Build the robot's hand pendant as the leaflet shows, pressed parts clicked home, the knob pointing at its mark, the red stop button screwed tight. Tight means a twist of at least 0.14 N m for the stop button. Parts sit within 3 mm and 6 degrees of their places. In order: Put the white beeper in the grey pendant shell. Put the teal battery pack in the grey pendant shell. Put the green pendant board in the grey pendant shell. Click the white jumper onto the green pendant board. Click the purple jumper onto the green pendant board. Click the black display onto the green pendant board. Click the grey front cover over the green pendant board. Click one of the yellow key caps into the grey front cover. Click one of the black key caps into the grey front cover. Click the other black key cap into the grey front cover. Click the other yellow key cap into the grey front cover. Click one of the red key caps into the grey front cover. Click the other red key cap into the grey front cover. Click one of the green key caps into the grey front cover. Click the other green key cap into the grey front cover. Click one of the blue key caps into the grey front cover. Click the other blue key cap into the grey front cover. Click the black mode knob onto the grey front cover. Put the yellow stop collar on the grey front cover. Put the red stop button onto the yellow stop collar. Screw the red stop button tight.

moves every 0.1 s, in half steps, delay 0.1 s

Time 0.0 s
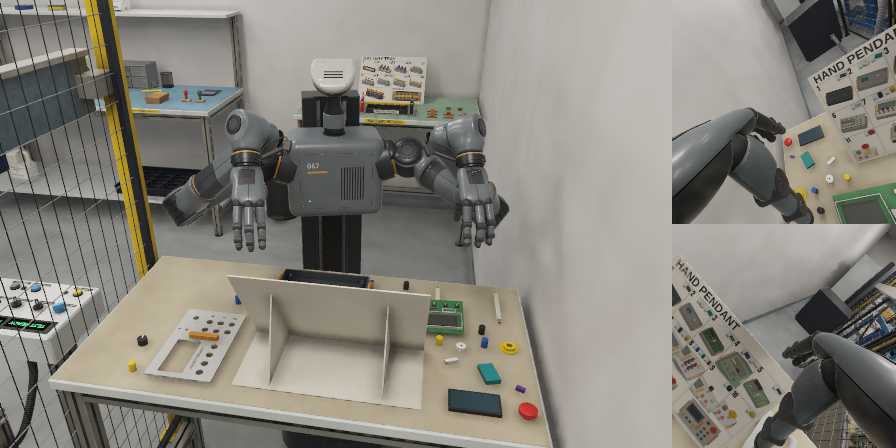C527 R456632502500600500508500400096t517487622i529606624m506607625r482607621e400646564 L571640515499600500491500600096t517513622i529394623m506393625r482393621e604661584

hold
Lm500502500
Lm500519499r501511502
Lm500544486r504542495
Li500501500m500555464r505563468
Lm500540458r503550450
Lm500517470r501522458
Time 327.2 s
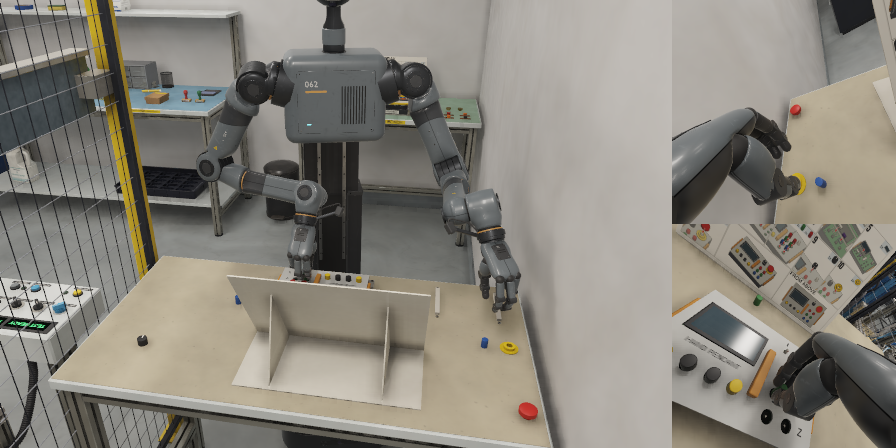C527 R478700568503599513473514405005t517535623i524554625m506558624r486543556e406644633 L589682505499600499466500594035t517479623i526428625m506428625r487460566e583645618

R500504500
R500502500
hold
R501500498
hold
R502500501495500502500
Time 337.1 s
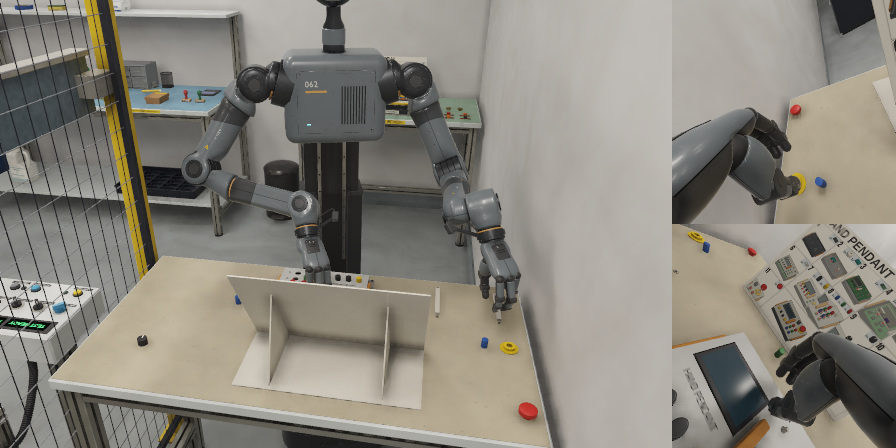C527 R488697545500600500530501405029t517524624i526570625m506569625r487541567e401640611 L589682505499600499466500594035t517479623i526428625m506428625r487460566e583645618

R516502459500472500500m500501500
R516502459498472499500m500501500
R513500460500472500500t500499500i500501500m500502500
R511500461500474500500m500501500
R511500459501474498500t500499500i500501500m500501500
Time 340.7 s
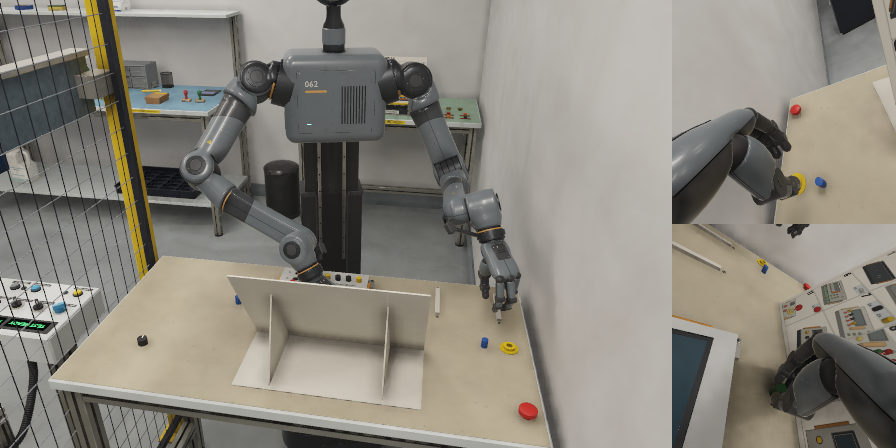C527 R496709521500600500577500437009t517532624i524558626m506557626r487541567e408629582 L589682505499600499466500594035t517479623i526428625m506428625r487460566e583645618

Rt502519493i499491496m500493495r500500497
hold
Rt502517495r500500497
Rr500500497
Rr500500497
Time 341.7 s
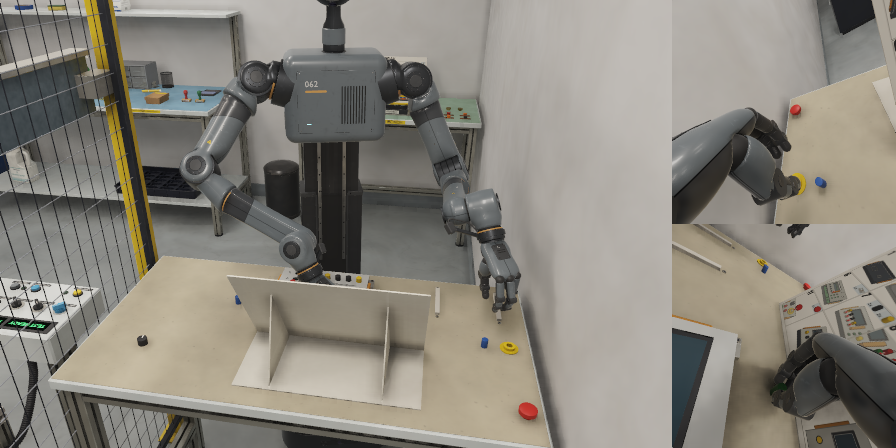C527 R496709521500600500577500437007t517534623i524558625m506556624r487541558e408629582 L589682505499600499466500594035t517479623i526428625m506428625r487460566e583645618

R499494502r500501498
R499488502
R497482501
R497476503
R499462508500502500500
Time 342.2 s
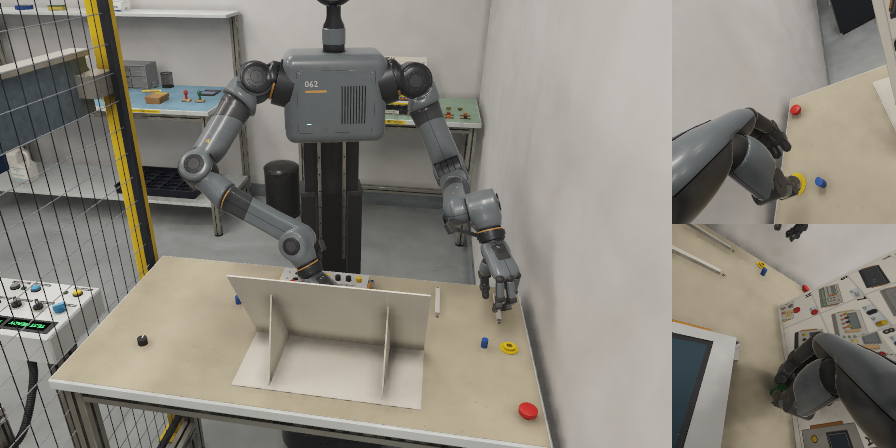C527 R496706521500600500577500437007t517534623i524558625m506556624r486542556e407629582 L589682505499600499466500594035t517479623i526428625m506428625r487460566e583645618

R498452514500506500500
R491464526500516500500
R484480537500524500500t502517494i499490496e479512537
R481488539502528501500t502519493i499488496m500492496
R481488538500528500500t503521492i499487495m500490495
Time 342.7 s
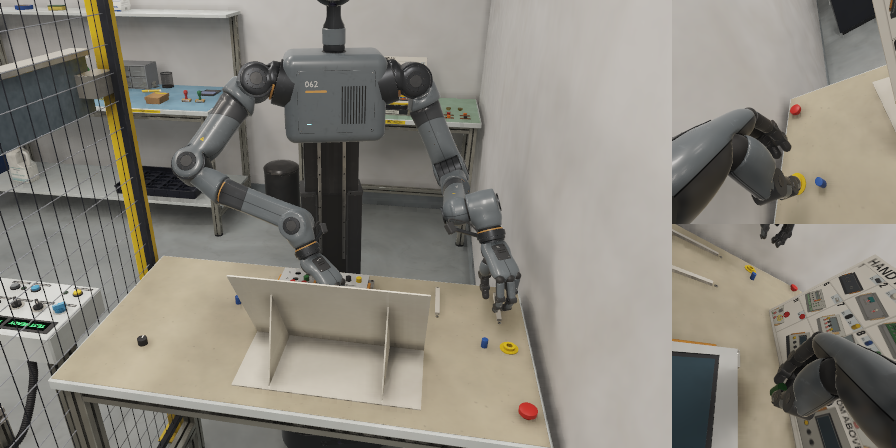C527 R494697528500600500568500427006t517534623i524557625m506556624r486542556e401628587 L589682505499600499466500594035t517479623i526428625m506428625r487460566e583645618

R481490539500528500500t503522492
R478490541499528502500
R477492542501528503500
R478494541504528502500
R478498541504528502500
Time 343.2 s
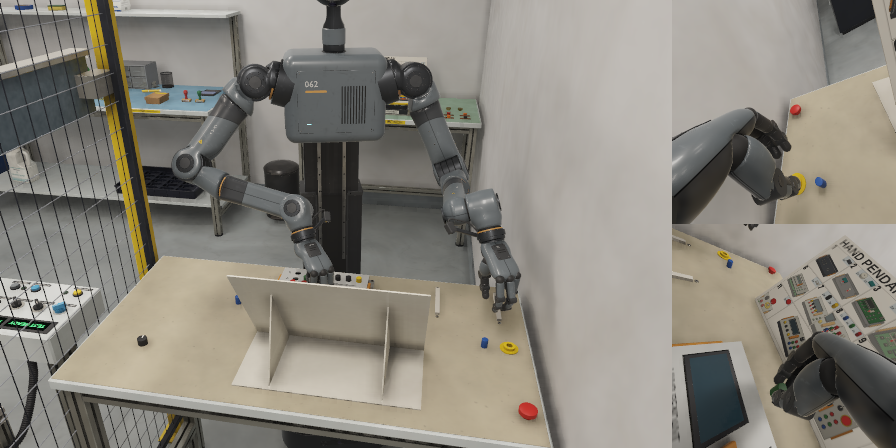C527 R488694539500600501546501411006t516534623i524557625m506556624r486542556e398633600 L589682505499600499466500594035t517479623i526428625m506428625r487460566e583645618

R477500542505526502500
R477500542506526501500
R476500540505528502500
R476500540505528502500
R476500540505528502500e496506533
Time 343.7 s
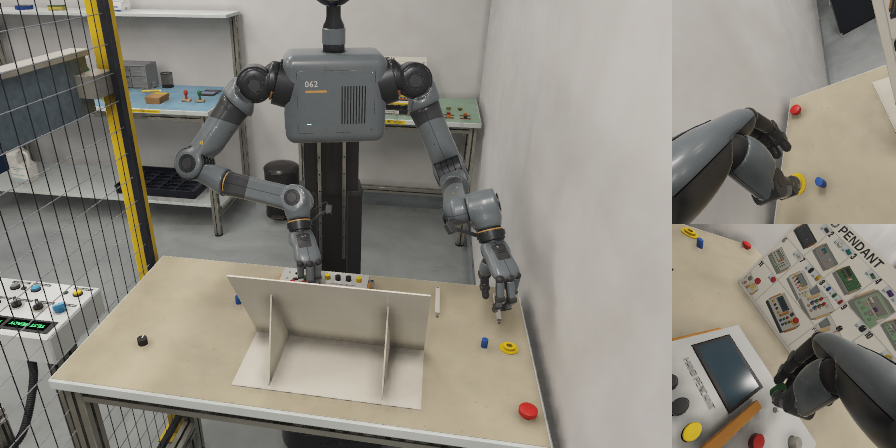C527 R481694550500600506521506402006t516534623i524557625m506556624r486542556e396636612 L589682505499600499466500594035t517479623i526428625m506428625r487460566e583645618

R476500540504528502500
R476500540504528502500
R476500540506528501500
R477502538506526501500
R477502538505526502500
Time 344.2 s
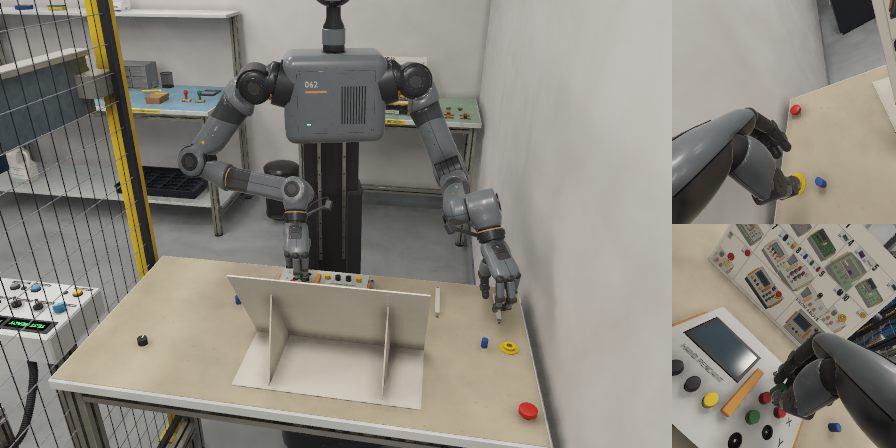C527 R475694561502599510495510401006t516534623i524557625m506556624r486542556e396637623 L589682505499600499466500594035t517479623i526428625m506428625r487460566e583645618

R478504541505528502500
R480506535504524502500
R483508528504518502500
R491512516504510502500e500498509
R498516505502504501500
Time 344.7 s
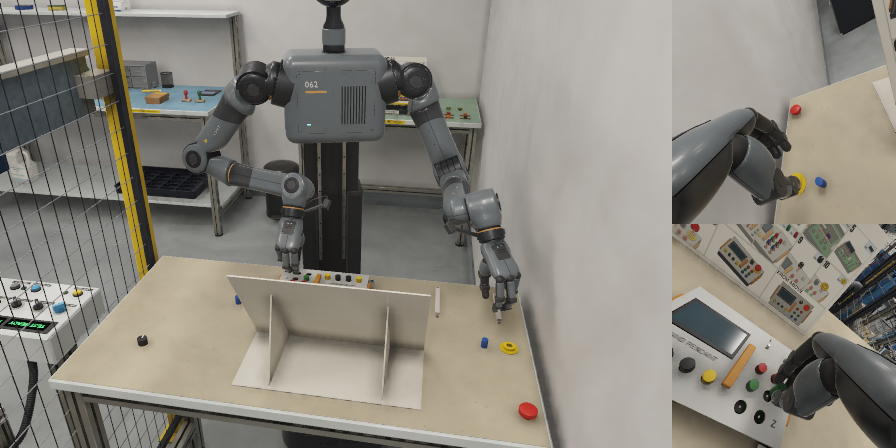C527 R470695569503599514474514404006t516534623i524557625m506556624r486542556e397638633 L589682505499600499466500594035t517479623i526428625m506428625r487460566e583645618

R500516500
R502512501
R502510501
R499508502
hold
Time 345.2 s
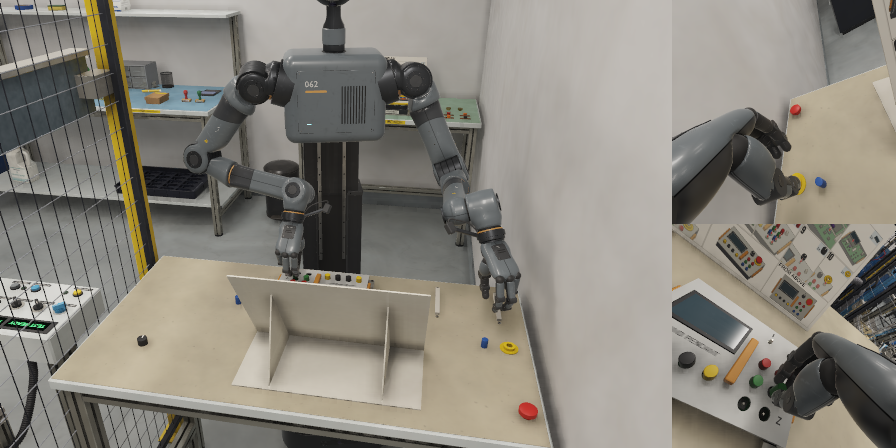C527 R470699570503599514473514405006t516534623i524557625m506556624r486542556e397638633 L589682505499600499466500594035t517479623i526428625m506428625r487460566e583645618

hold
hold
R501504498t504525489i499484493m500489494
R501506498t505526489m500488494
R501506498
hold
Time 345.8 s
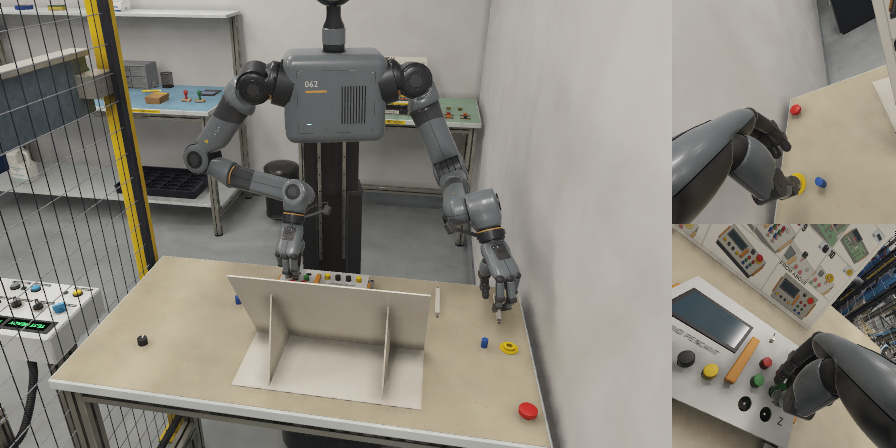C527 R470700570503599514473514405006t517535623i524557625m506556624r486542556e397638633 L589682505499600499466500594035t517479623i526428625m506428625r487460566e583645618

R500504500
hold
R501502498
hold
R500500500497500501500
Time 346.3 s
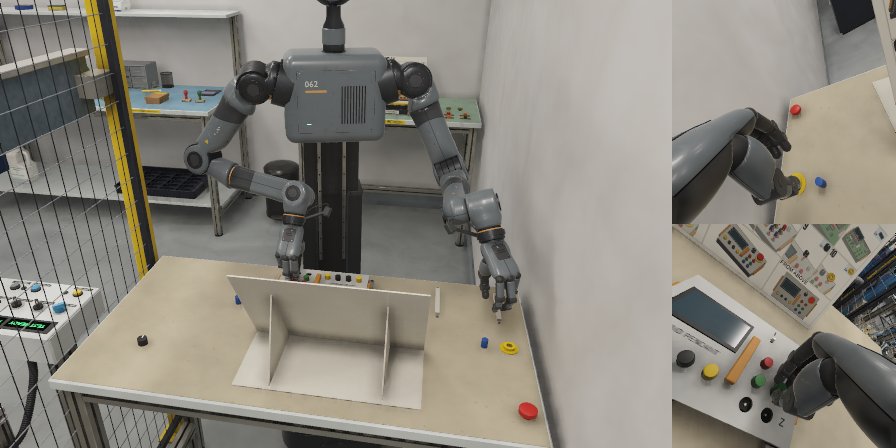C527 R470701569503599514473514405006t517535623i524557625m506556624r486542556e398638633 L589682505499600499466500594035t517479623i526428625m506428625r487460566e583645618

R500500500496500500500
R501502503493500501500
R500502504490500502500
R500502504488500501500
R500502504488500501500
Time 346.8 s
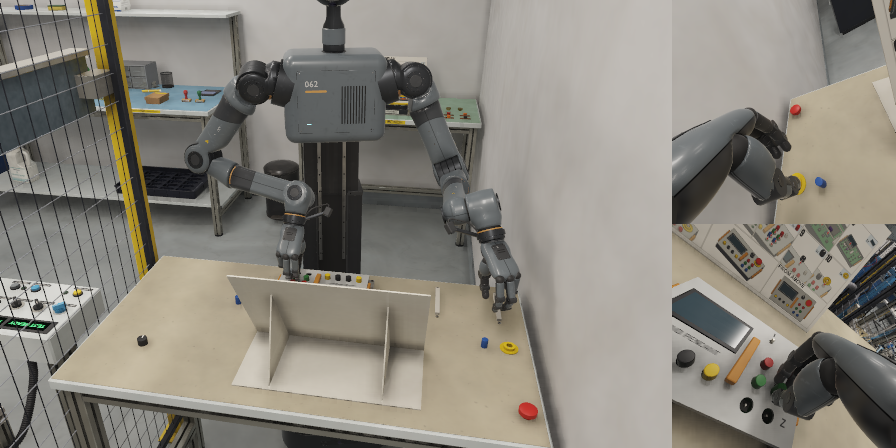C527 R470701570502600508473508404006t517535623i524557625m506556624r486542556e398638634 L589682505499600499466500594035t517479623i526428625m506428625r487460566e583645618

R502502505488500501500
R502502505490500502500
hold
hold
hold
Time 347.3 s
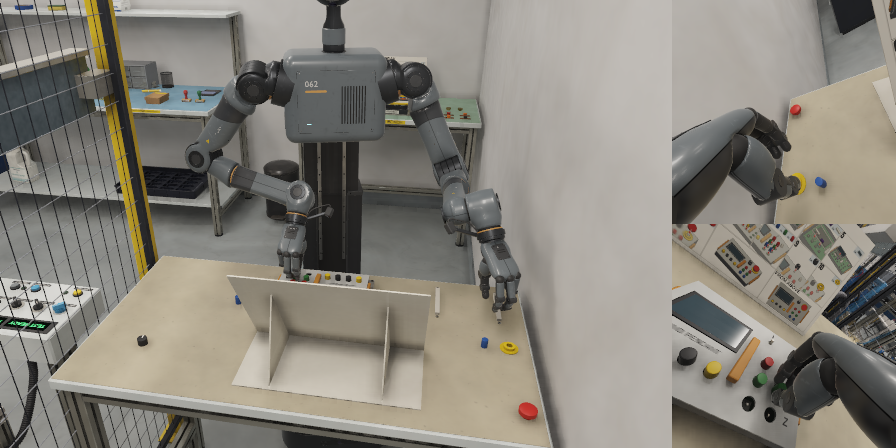C527 R470702570500600500473500404006t517535623i524557625m506556624r486542556e398638636 L589682505499600499466500594035t517479623i526428625m506428625r487460566e583645618

R498502499
R496502500
R496504500
R496506498
R498504499
R498504499t502520492i499487495m500492496
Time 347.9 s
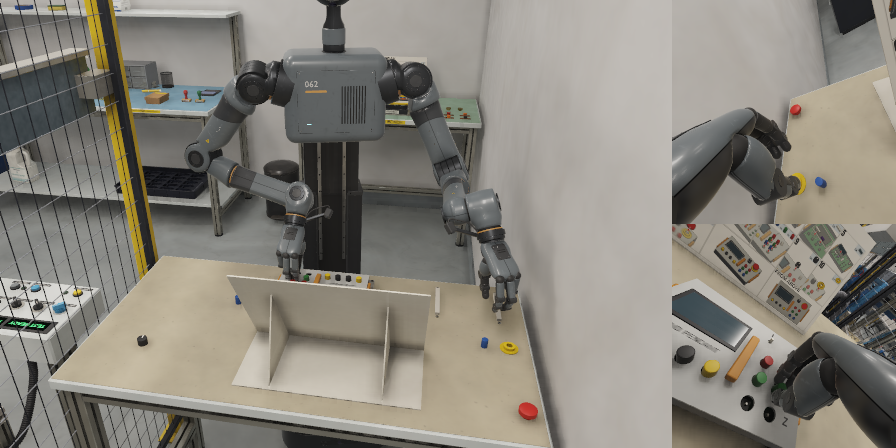C527 R470703570500600500473500404005t517535623i524557625m506556624r486542556e397638636 L589682505499600499466500594035t517479623i526428625m506428625r487460566e583645618

Rt501507498i500496499m500497499
Rt500499500i500501500m500501500
Rt500499500i500501500m500502500
Rt500499500i500502500m500502500
Rt500499500i500502500m500503500
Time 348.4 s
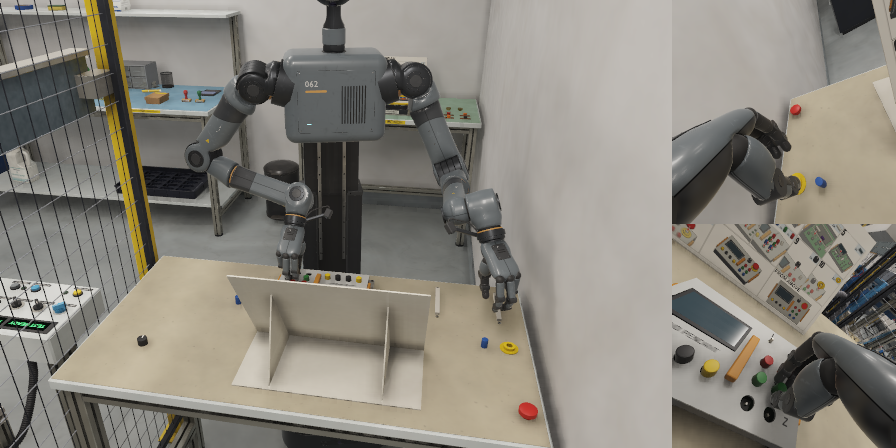C527 R470703570500600500473500404010t517532623i525559625m506557624r486542556e397638636 L589682505499600499466500594035t517479623i526428625m506428625r487460566e583645618

Rt500498500i500503500m500503500
Ri500504500
R498500499
R498494499t500501500i500505501
R499488497e494498493
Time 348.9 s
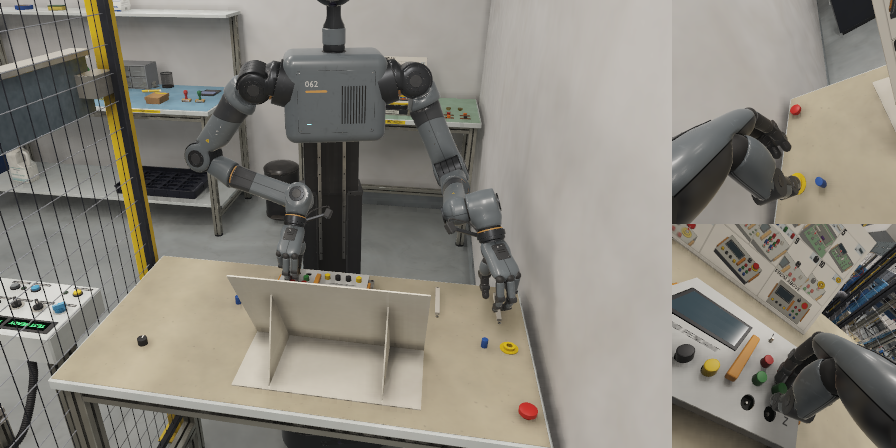C527 R470703570500600500473500404014t517530623i525560624m506560624r486542556e397638636 L590682505499600499466500594035t517479623i526428625m506428625r487460566e583645618

R501482498i500504501
R503480499i500504501
R502486501i500501500m500502500r500499503
R502496501i500499499r500499505
Ri500498499r500500506
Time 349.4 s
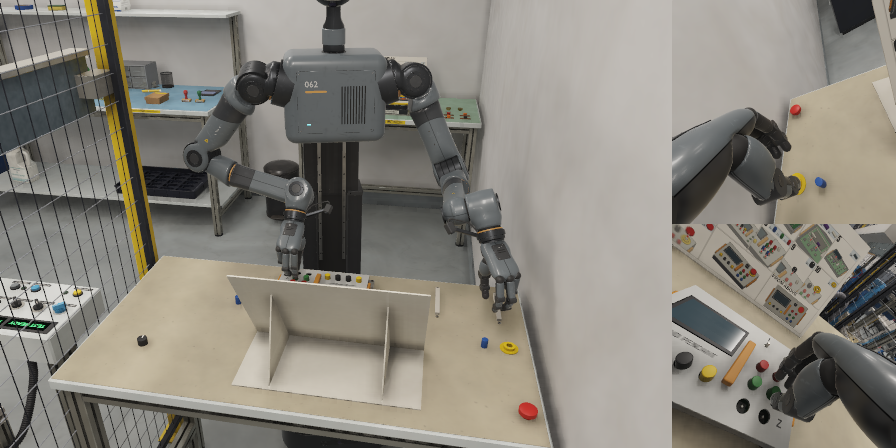C527 R470699570500600500473500404016t517531623i525564625m506561624r487542558e396637635 L589682505499600499466500594035t517479623i526428625m506428625r487460566e583645618

Rr500499506
Rr500499505
Rr500499504
Rt500502500i500498500m500497500
Rt500505500i500496500m500495500
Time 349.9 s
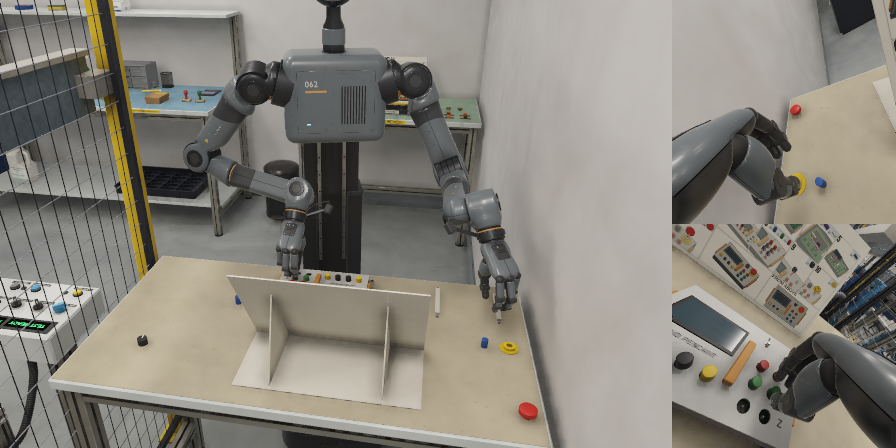C527 R470699570500600500473500404015t517531623i525563624m506562624r487540566e397637635 L589682505499600499466500594035t517479623i526428625m506428625r487460566e583645618

Ri500496500m500495500
Rt500504500i500496500m500495500
Rt500504500i500496500m500495500
Rt500504500i500496500m500495500
Rt500504500i500495500m500496500
